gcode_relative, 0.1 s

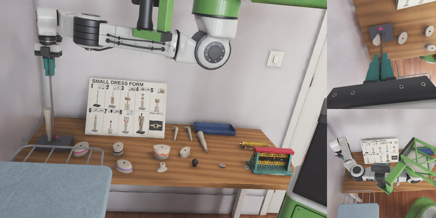R 968 145 357, 0 0 -100, -79 -62 0, 8. Base. Camera -2 776 683, 48 -79 -38, -82 -56 10

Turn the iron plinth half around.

G91 G1 X0.0 Y0.0 Z0.0 A0.0 B0.0 C0.0 S39.9
